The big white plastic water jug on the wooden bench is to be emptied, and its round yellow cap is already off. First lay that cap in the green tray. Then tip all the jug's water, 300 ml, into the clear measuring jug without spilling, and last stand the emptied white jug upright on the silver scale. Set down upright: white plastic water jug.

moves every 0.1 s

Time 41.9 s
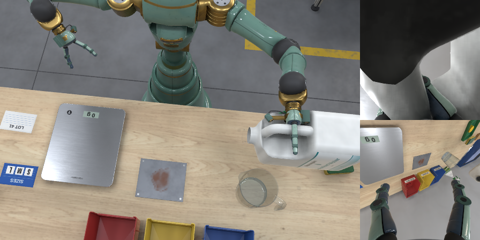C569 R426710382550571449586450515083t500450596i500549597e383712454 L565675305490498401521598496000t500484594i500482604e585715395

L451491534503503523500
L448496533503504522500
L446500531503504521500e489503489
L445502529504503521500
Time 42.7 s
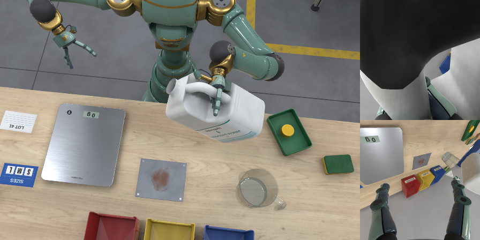C569 R426710382550571449586450515083t500450596i500549597e383712454 L518678328482497402458591505000t500484594i500482604e571721383

L445517516505503519500
L445519514505503518500
L446522511505503518500e454515486
Re500502497 L447523508505503518500
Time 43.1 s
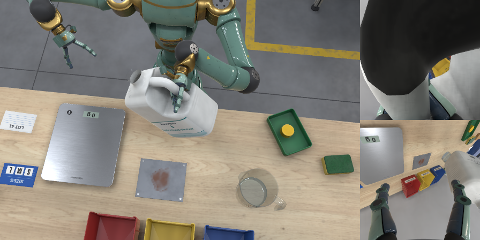C569 R425710382550570449586450515083t500450596i500549597e383712453 L493687333478498402435575513000t500484594i500482604e552727375

L448525504505503517500
L449527502505502517500
L450529499505502517500
L451529496505503517500e460519507
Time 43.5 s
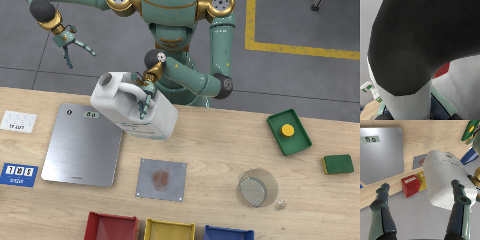C569 R425710382550570449586450515083t500450596i500549597e383712454 L470699333475499403419554520000t500484594i500482604e532736374

L452531494505503516500
L452532493505503516500
L454534491506503517500e464513515
L457535488506502517500
